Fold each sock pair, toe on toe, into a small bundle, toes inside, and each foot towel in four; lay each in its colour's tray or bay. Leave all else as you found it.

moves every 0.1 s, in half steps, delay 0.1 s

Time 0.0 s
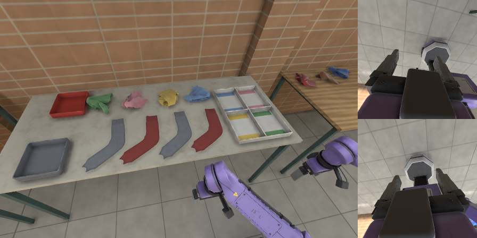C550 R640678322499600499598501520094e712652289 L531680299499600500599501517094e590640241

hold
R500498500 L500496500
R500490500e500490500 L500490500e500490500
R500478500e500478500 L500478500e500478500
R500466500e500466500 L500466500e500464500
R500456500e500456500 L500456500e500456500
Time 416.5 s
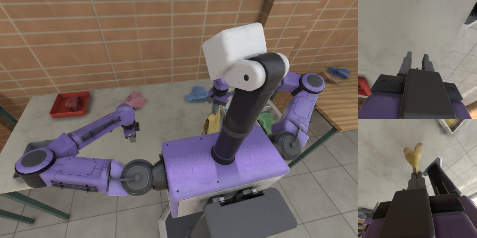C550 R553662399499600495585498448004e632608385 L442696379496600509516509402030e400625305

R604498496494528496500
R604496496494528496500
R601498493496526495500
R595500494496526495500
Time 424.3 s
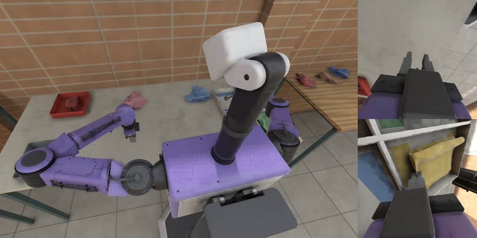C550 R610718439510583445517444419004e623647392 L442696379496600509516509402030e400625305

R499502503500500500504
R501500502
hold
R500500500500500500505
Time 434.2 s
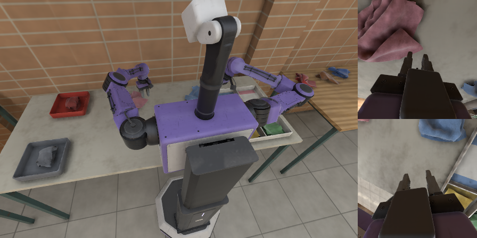C550 R554671452459591508574528561044e647633402 L444712482499600499587502550028e430626406

L496534502
Re500502500 L498532501e503526501
L498530501
L498528501
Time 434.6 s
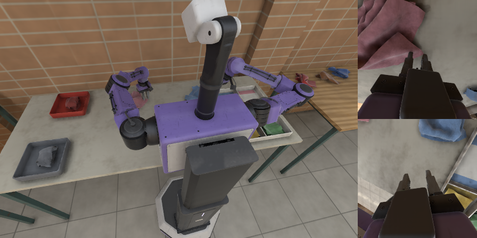C550 R554671452459591508574528561044e647633402 L443718482499600499587501550024e431630406

L499522503
L501518502
hold
hold
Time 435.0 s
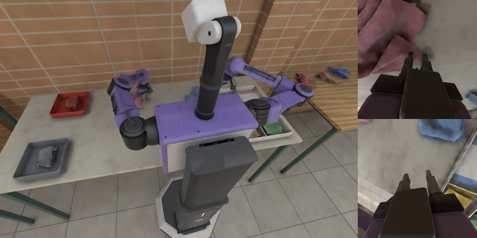C550 R554671452459591508574528561044e647633402 L443722483499600499587501550025e432633407

hold
hold
L500506500500500500494
hold
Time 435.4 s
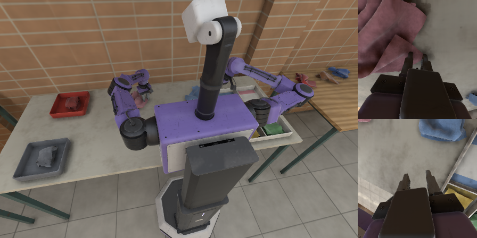C550 R554671451459591509574528561044e647633402 L443722483499600500587501550024e433633407

hold
hold
L502506499499500498497
hold
L502506499499500498495
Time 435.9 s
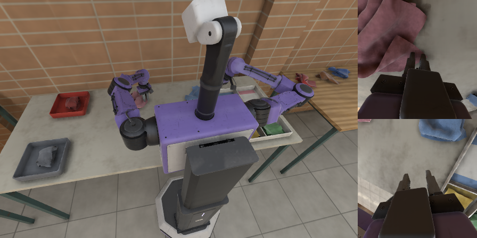C550 R554671451459591509574528561044e647633402 L443722483498600500587502550016e433633407

hold
L500504500499500498497
hold
L500504500500500500503
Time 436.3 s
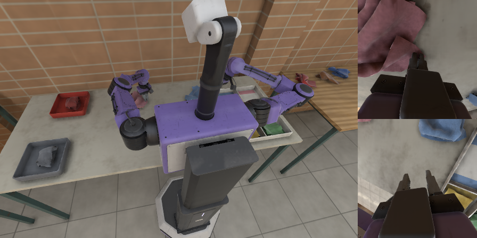C550 R554671451459591509574528561044e647633402 L443723483499600500587501550006e433633407

hold
L500504500500500500497
L499504498500500500497
L499504498498500501506
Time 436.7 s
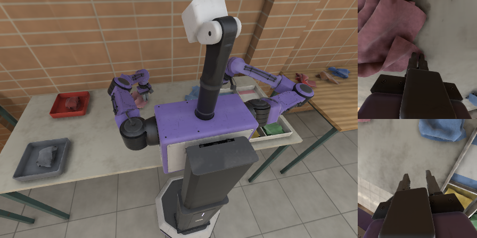C550 R554671451459591509574528561044e647633402 L443723483499600500587501550000e433633407

hold
hold
hold
L500504500500500500495
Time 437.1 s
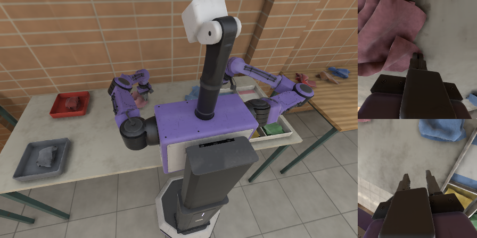C550 R554671452459591508574528561044e647633402 L443723483499600499587502550003e433633407

hold
hold
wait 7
L497498499
L497494499
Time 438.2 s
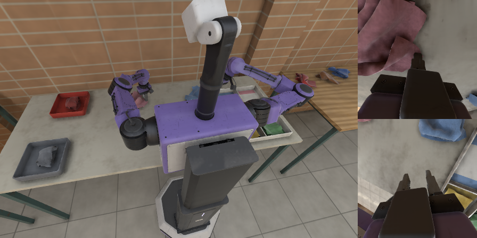C550 R554671451459591508574528561044e647633402 L443723483499600499587502550000e433634407

L498490501
L500488500500500500514
L500490500500500500510
L500496500500500500504
